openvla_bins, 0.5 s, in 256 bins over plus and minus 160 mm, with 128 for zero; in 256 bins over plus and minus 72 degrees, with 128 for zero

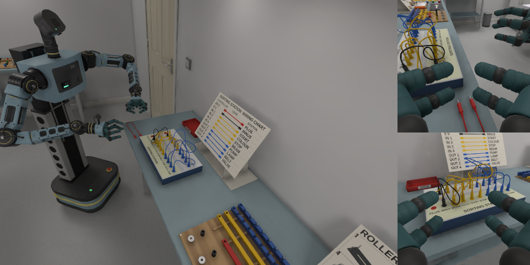R -426 -14 1143, 98 5 19, 12 59 -80, 57, tips 19 -37 119, 19 36 119, -19 36 119, -19 -36 119. L -390 -129 1310, 23 77 -60, -96 9 -26, 22, tips 19 19 109, 19 -19 109, -19 -19 109, -19 19 109. Base. Camera 862, 9 -81 -58

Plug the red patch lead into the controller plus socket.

130 130 128 128 128 128 130 128 128 128 128 128 128 128 128 128 128 128 128 131 129 129 128 128 128 50 128 128 128 128 128 128 128 128 128 128 128 128 129 128 128
